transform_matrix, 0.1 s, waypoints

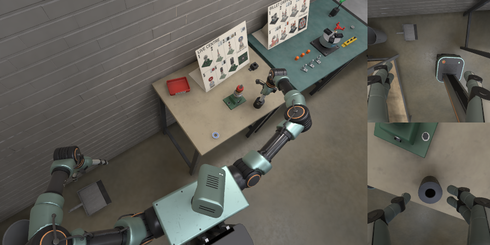R 426 -680 94, 0 0 -100, 54 -84 0, 67, tips 0 -42 145, 12 42 146, -12 42 146. L 410 360 230, 0 0 -100, 0 -100 0, 126, tips 0 75 145, 12 -74 147, -12 -74 147. Base. Camera 40 107 1248, 35 -22 -91, -45 -89 4
right matrix: 0.843 0.537 0.004 0.426 0.537 -0.843 0.004 -0.680 0.005 -0.001 -1.000 0.094; gripper: 0.067; thumb: 0.000 -0.042 0.145; index: 0.012 0.042 0.146; middle: -0.012 0.042 0.146
left matrix: 1.000 0.000 -0.002 0.410 0.000 -1.000 0.001 0.360 -0.002 -0.001 -1.000 0.230; gripper: 0.126; thumb: 0.000 0.075 0.145; index: 0.012 -0.074 0.147; middle: -0.012 -0.074 0.147
base: 0.000 0.000 0.000

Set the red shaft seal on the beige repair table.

right matrix: 0.844 0.537 0.000 0.475 0.537 -0.844 0.005 -0.620 0.003 -0.004 -1.000 0.185; gripper: 0.060; thumb: 0.000 -0.039 0.145; index: 0.012 0.039 0.146; middle: -0.012 0.039 0.146
left matrix: 1.000 0.000 -0.001 0.411 0.000 -1.000 0.000 0.360 -0.001 0.000 -1.000 0.230
